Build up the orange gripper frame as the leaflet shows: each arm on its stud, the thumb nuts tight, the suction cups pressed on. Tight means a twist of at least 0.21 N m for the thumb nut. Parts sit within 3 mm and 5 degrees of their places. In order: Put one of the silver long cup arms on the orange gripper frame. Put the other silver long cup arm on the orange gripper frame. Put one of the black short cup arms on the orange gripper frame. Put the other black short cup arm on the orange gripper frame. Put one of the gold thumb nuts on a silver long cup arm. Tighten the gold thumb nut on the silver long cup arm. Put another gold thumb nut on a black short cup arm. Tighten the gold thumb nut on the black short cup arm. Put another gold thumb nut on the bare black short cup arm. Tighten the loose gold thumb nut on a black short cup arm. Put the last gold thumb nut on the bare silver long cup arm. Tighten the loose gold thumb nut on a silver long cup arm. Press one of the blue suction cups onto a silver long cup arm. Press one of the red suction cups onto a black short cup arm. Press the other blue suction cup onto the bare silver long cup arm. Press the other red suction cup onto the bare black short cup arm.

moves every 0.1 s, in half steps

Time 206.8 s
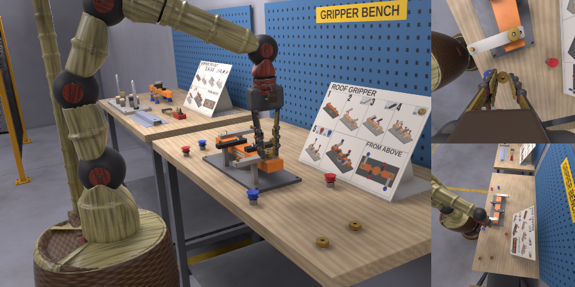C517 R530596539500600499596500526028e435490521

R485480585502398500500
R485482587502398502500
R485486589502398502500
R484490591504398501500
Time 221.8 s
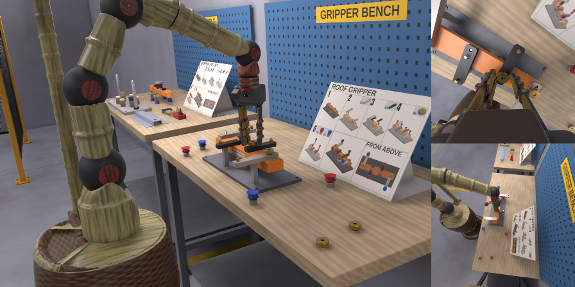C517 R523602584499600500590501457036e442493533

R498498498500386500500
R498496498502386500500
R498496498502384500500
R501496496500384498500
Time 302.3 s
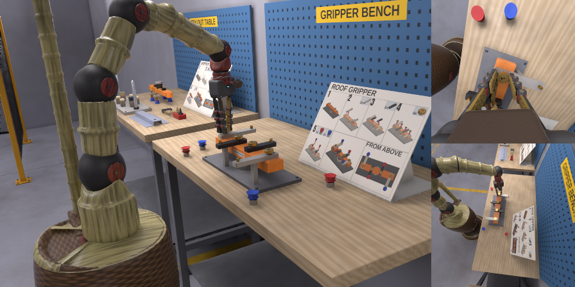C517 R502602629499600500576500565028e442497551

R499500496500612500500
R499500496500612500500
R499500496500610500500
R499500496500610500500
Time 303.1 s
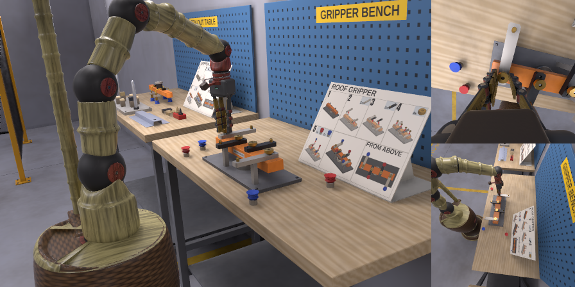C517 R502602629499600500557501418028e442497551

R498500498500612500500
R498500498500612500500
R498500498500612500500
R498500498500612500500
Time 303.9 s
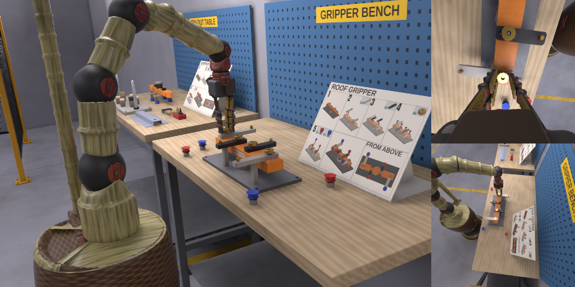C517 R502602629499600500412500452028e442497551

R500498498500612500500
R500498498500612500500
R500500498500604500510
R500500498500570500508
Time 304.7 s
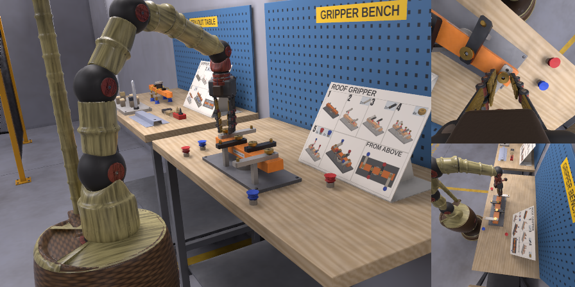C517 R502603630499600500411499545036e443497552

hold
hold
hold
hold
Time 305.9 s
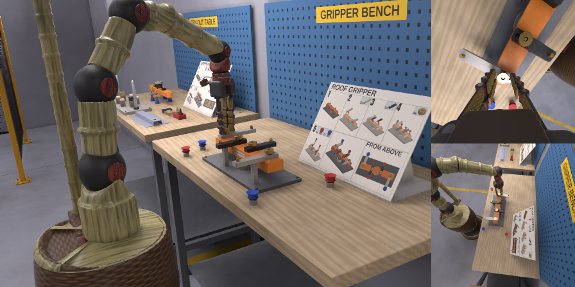C517 R502602629500600500454500411036e442497551

R501496496500386500500
R498496498500384500500
R498496498500384500500
R498496498500386500500
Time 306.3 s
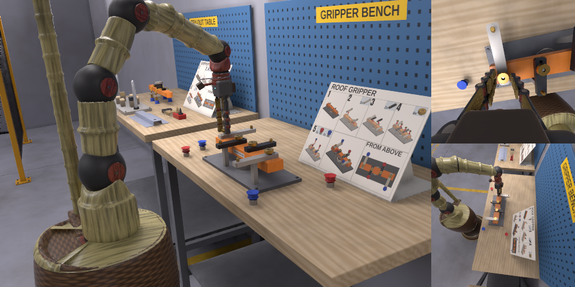C517 R502602629500600500539500408036e442497551

R498496498500386500500
R498496498500386500500
R501496496500386500500
R501496496500384500500
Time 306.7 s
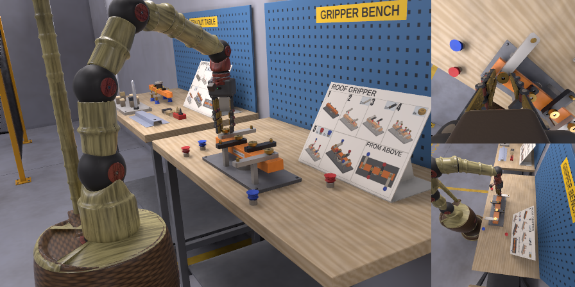C517 R502602629499600500595501470036e442497551

R498496498500384500500
R498496498500386500500
R498496498500386500500
R498498498500386500500
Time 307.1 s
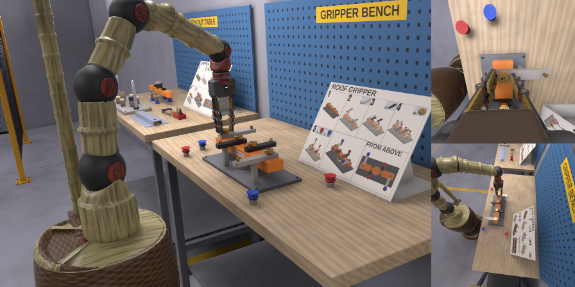C517 R502602629499600500584501554036e442497551

R498498498500386500500
R498496498500384500500
R500496498500384500500
R501496496502392500478
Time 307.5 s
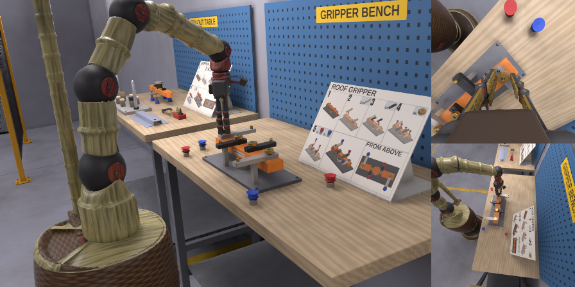C517 R502602629499600500513500599036e442497552

R499496496502428500500
R499496496500468500500
R498496498500490498500
hold
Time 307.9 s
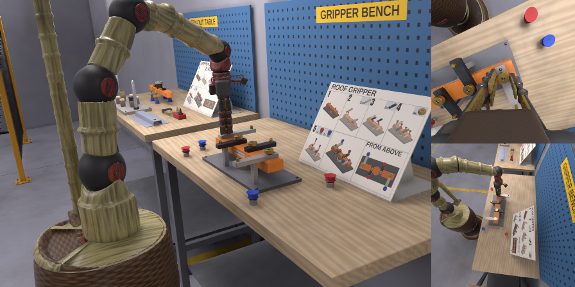C517 R502602629500600500489500599029e442497551

hold
hold
hold
hold
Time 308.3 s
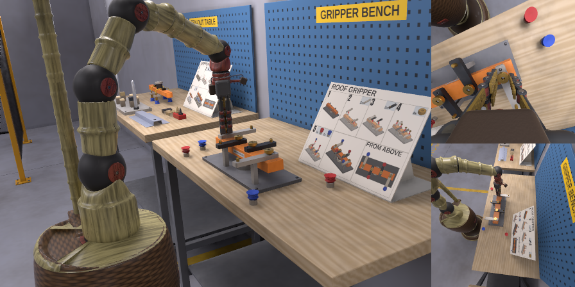C517 R502602629500600500489500599028e442497551

R499496496500548500500
R499496496500598500500
R499496496500614500500
R498496498500614500500
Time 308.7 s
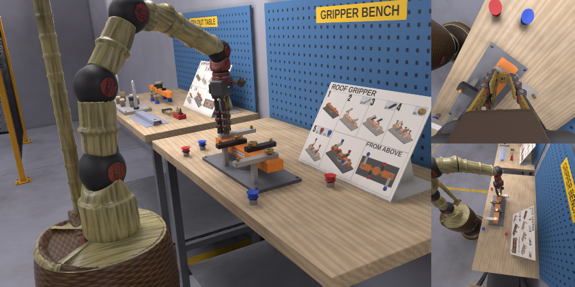C517 R502602629500600500545500589028e442497551

R498498498500614500500
R498498498502616500500
R498498498502616500500
R498498498500614500500
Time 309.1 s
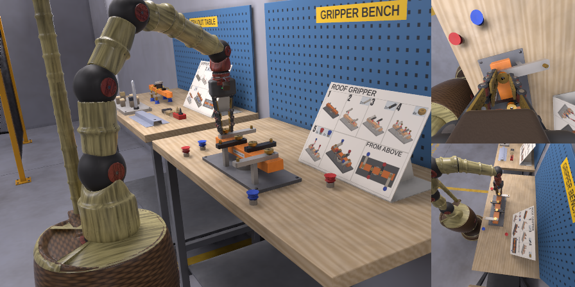C517 R502602629500600500597500523028e442497551

R498498498500614500500
R498498498502616500500
R498498498502616500500
R498498498500614500500
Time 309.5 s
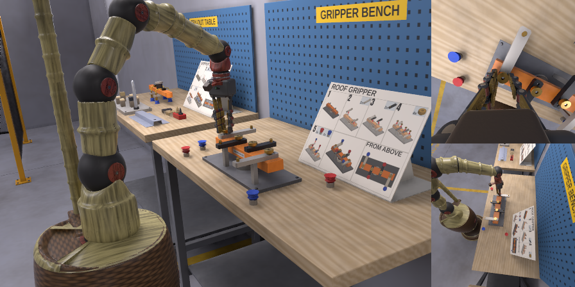C517 R502602629500600500573500432028e442497551

R498498498500614500500
R498498498502616500500
R498498498502616500500
R498498498500614500500
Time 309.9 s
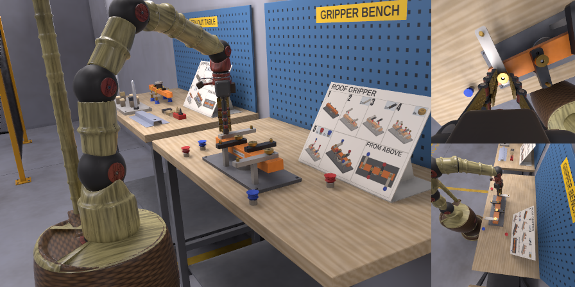C517 R502602629499600500505500400028e442497551

R498498498500614500500
R498498498500616500500
R498498498500616500500
R498498498500614500500
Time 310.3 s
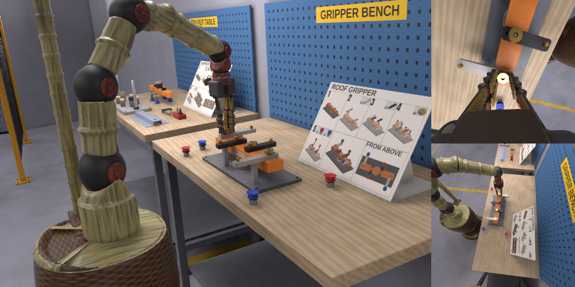C517 R502602629499600500427499432028e442497551

R498498498500614500500
R498498498500616500500
R498498498500616500500
R498498498500608500510
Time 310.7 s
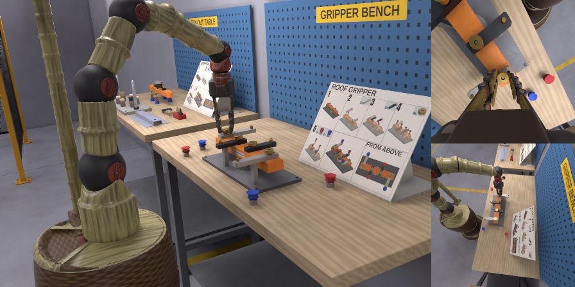C517 R502602629499600500402499522028e442497551

R498498498500572500508
R498498498500532500500
R499498496500510500500
R501496496
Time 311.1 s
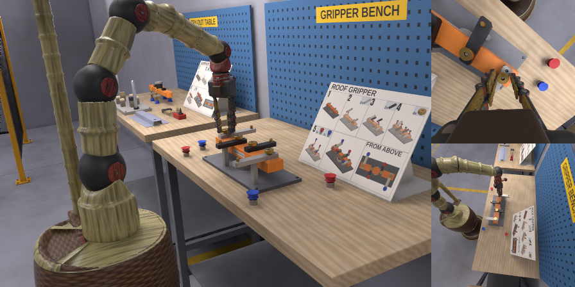C517 R501603629499600500411499545036e442497551

hold
hold
R498496498
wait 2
R498496498500452500500
R498496498500404500500
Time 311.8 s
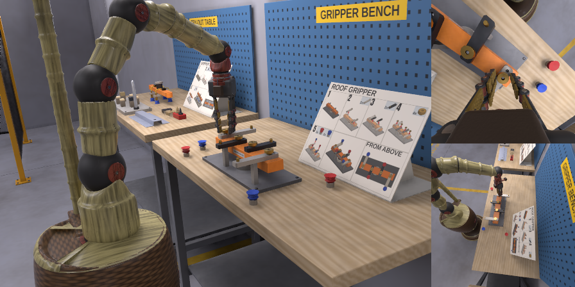C517 R502602629499600500405499532036e442497551

R500496498500386500500
R501496496500384500500
R499496496500384500500
R498496498502386500500
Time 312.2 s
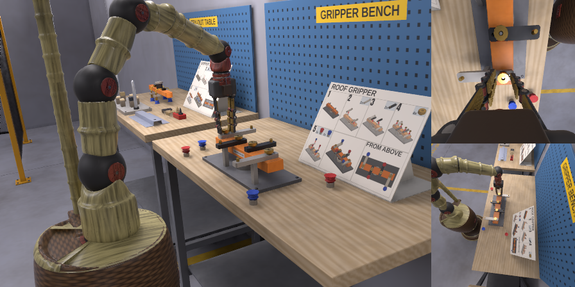C517 R502602629499600500410499457036e442497551

R498496498502386500500
R499498496500386500500
R498498498500384500500
R498496498500384500500
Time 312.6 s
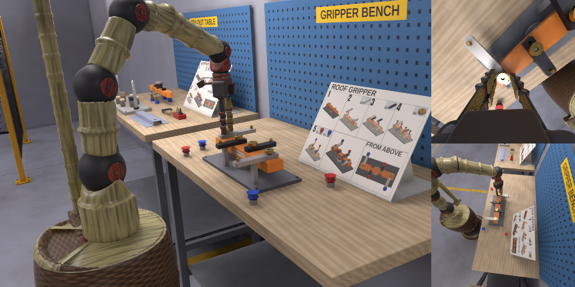C517 R502602629499600500485500401036e442497551

R500496498500386500500
R500496498500386500500
R498496498500386500500
R499496496500386500500
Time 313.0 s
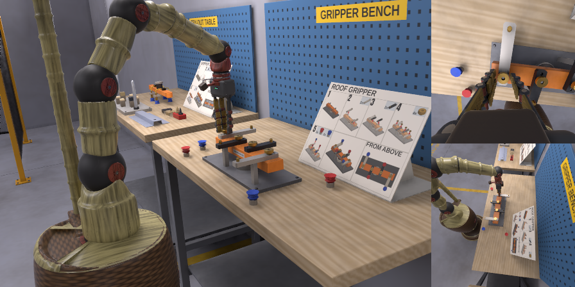C517 R502602629499600500557500418036e442497551

R499496496500384500500
R498496498500384500500
R498496498500386500500
R500498498500386500500
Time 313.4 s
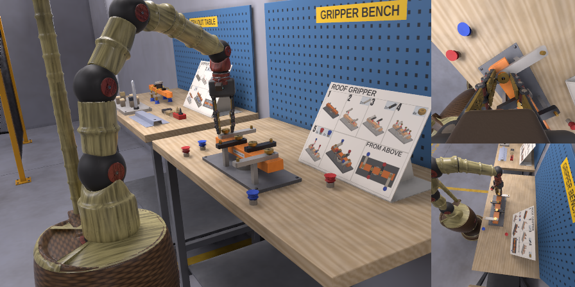C517 R502602629499600500600501502036e442497551

R500498498502384500500
R498496498502384500500
R499496496500386500500
R499496496500386498500
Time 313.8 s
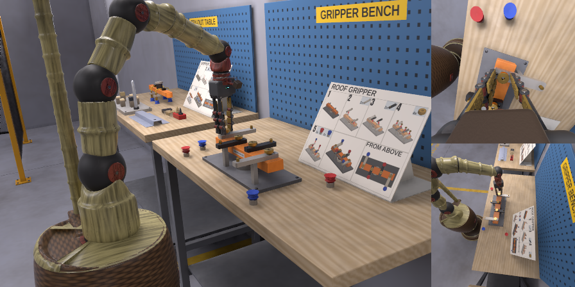C517 R502602629499600500562501578036e442497551

R498496498500386500500
R498496498500392500478
R500496498500428500500
R498496498500468500500
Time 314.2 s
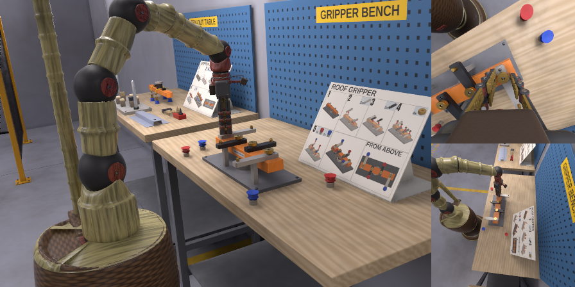C517 R502602629499600500494500600036e442497551

R498496498502490500500
hold
hold
hold
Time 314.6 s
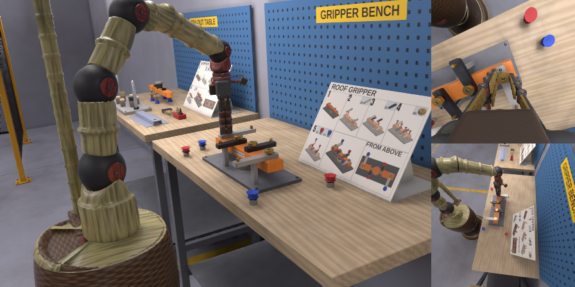C517 R502602629499600500489500599028e442497551

hold
R499498496500548500500
R499498496500596500500
R499498496500614500500
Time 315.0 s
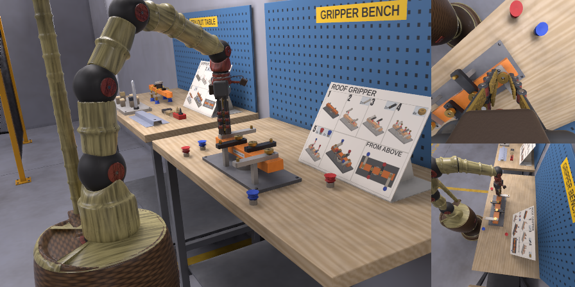C517 R502602629499600500525500597028e442497551

R499498496500616500500
R499498496500614500500
R499498496500614500500
R499498496500616500500
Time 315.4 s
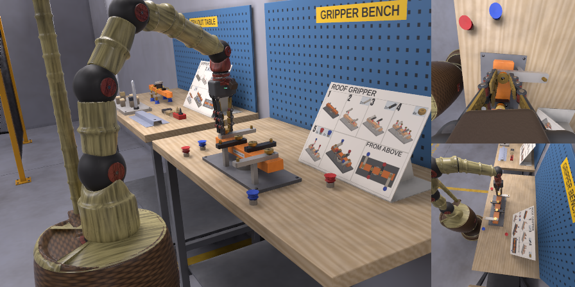C517 R502602629500600500590500544028e442497551

R499498496500616500500
R498498498500614500500
R498498498500614500500
R498498498500616500500
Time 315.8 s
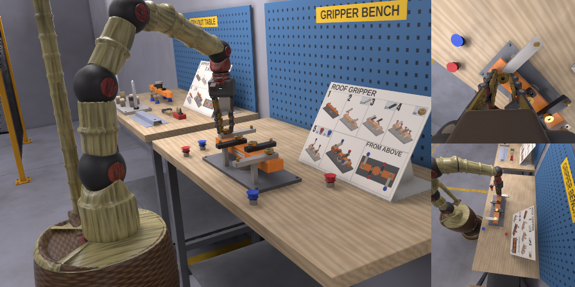C517 R502602629500600500591500459028e442497551

R498498498500616500500
R498498498500614500500
R498498498500614500500
R498498498502616500500
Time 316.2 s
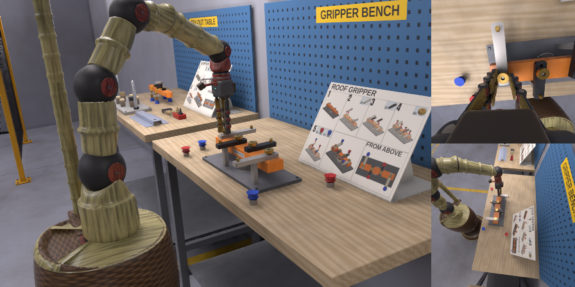C517 R502602629500600500527500404028e442497551

R498498498502616500500
R498498498500614500500
R498498498500614500500
R498498498500616500500
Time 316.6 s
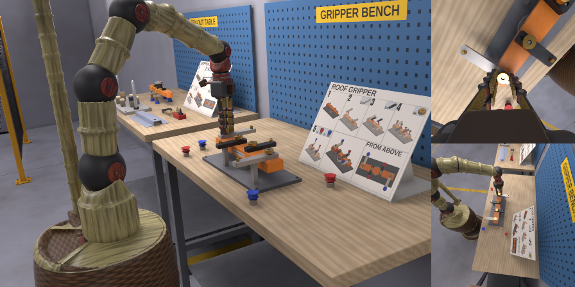C517 R502602629499600500453500412028e442497551

R498498498500616500500
R498498498500614500500
R498498498500614500500
R498498498500616500500
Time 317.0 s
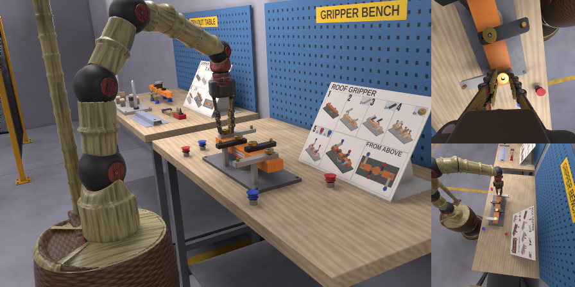C517 R502602629499600500401499490028e442497551

R498498498500608500510
R500498498500572500508
R500498498500534500500
hold
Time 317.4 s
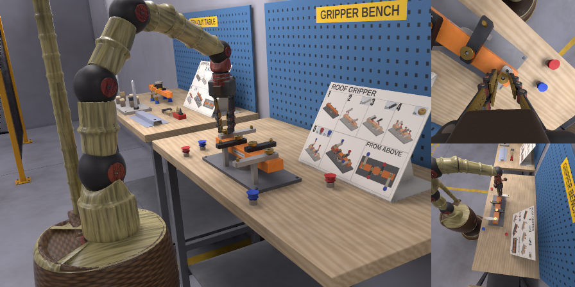C517 R502603629499600500410499544031e442497552

hold
hold
hold
hold
R498496498500452500500
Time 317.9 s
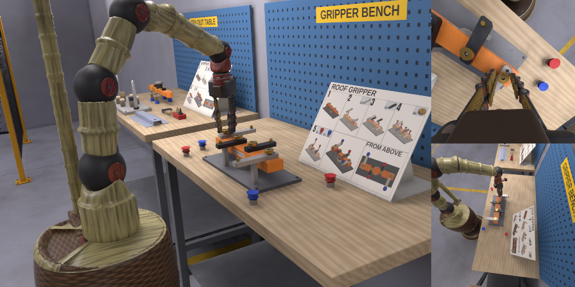C517 R502603629499600500411499545036e442497551

R498496498500404500500
R498496498500386500500
R499496496502384500500
R499496496502384500500
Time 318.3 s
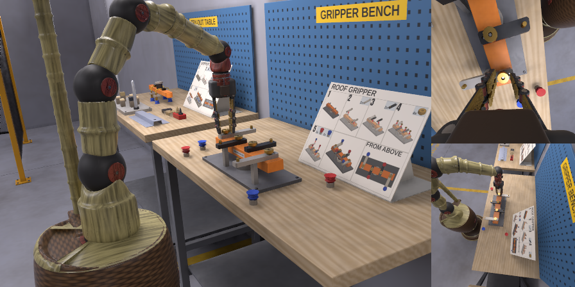C517 R502603629499600500405499468036e442497551

R499496496500386500500
R498496498500386500500
R500498498500386500500
R500498498500386500500
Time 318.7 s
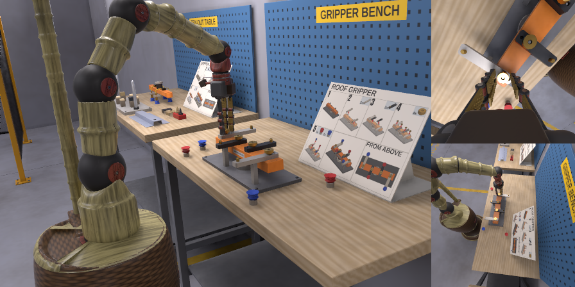C517 R502603629499600500464500407036e442497551

R498496498500384500500
R498496498500384500500
R499496496500386500500
R499496496500386500500
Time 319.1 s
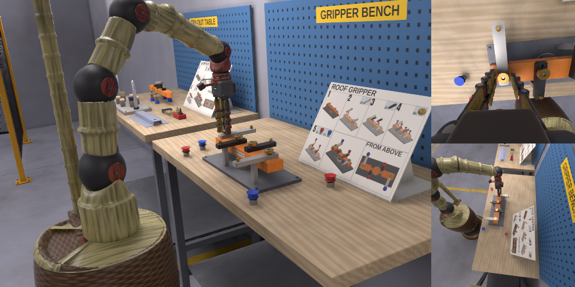C517 R502603629499600500538500408036e442497551

R498496498500384500500
R500496498500384500500
R500496498500386500500
R498498498500386500500
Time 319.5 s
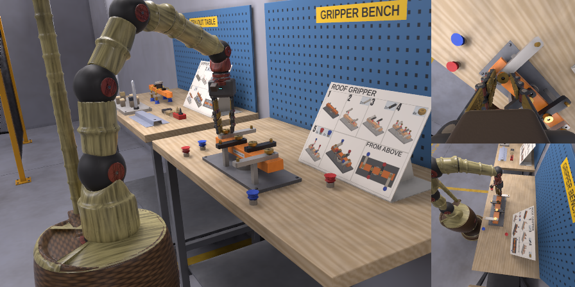C517 R502602629499600500598500481036e442497551

R498498498500386500500
R498496498500386500500
R499496496502384500500
R499496496502384500500
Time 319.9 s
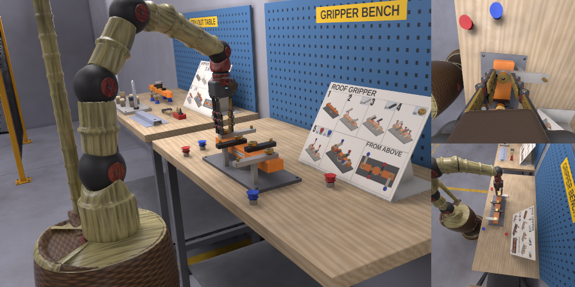C517 R502603629499600500584501554036e442497551

R500496498500386500500
R500496498500386500500
R498498498500392500478
R498496498500428500500
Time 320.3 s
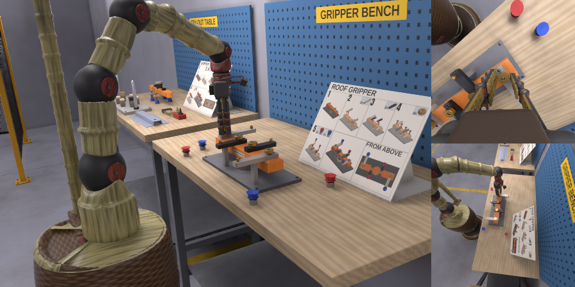C517 R502603629499600500504500600036e442497551

R498496498500468500500
R498496498500490500500
hold
hold
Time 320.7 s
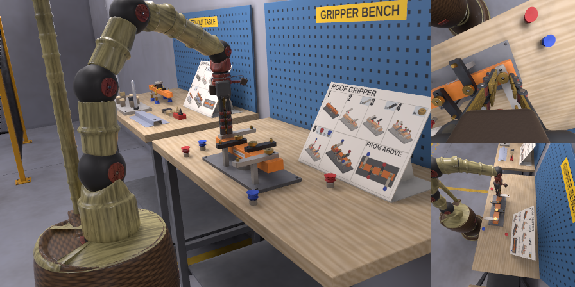C517 R502602629499600500489500599029e442497552

hold
hold
hold
R499496496502548498500
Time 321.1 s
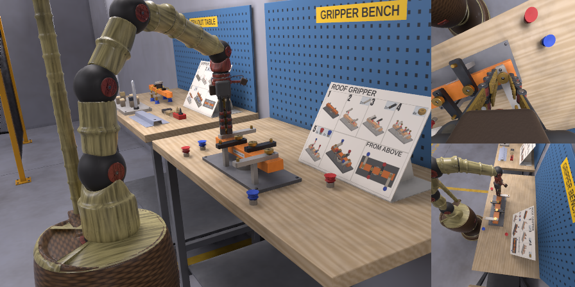C517 R502602629499600500489500599028e442497552

R499496496500596498500
R499496496500614500500
R499496496500616500500
R499496496500614500500
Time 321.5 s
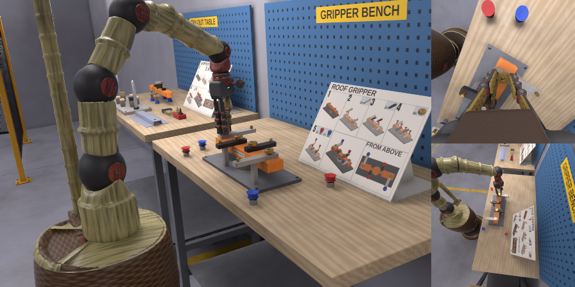C517 R502603629500600500564500577028e442497551

R499496496500614500500
R499496496502616500500
R499496496502616500500
R499496496500614500500
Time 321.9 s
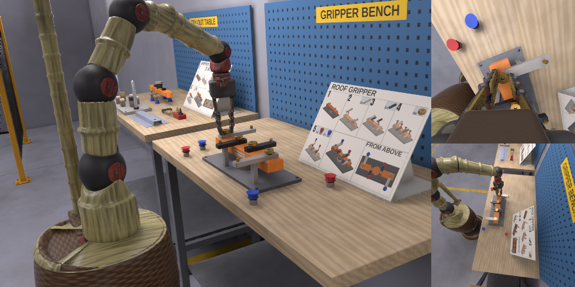C517 R502603629500600500600500501028e442497551

R498496498500614500500
R498496498500616500500
R498496498500616500500
R498496498500614500500
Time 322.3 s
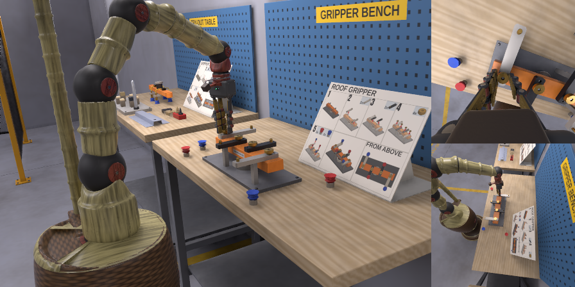C517 R502603629500600500565500424028e442497551

R498498498500614500500
R498498498500616500500
R498498498500616500500
R498498498500614500500
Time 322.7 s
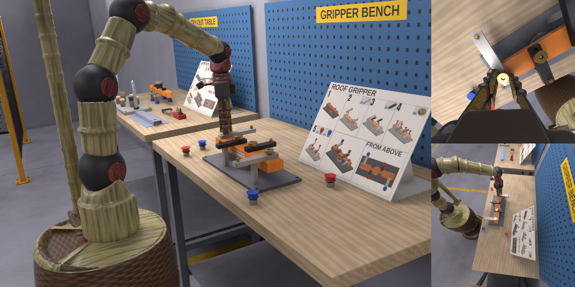C517 R502603629500600500484500401028e442497551

R498498498500614500500
R498498498500616500500
R498498498500616500500
R498498498500614500500
